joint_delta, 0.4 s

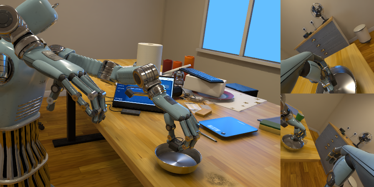R joints 117 115 -80 115 -91 59 -148, 569 -362 223, 0 0 -100, 100 0 0, 108, tips 16 23 126, 25 155 127, 7 155 127, -11 156 122, -28 156 103. L joints 100 16 -47 47 46 -59 26, 795 -138 80, 0 0 -100, -91 42 0, 32, tips 16 -65 127, 25 -112 127, 7 -114 128, -11 -107 122, -28 -109 106. Torso joints 180. Camera 863 -849 437, -26 92 -28, 95 29 8

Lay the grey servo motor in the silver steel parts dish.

L464488489499470531518485t500493499i499505499m500505499r500500500l500500500
